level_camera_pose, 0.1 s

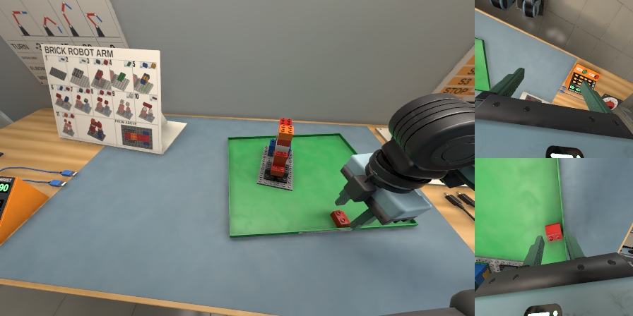R 238 321 156, 0 100 0, 14 0 -99, 41. L -364 48 58, 0 100 0, -100 0 -9, 110. Base. Head -5 45. Camera 367, 0 71 70, 100 0 0
R560580289500600500514500401041 L409512265500600500400500491110 B500500500 E500500

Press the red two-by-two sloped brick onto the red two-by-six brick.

R560583289
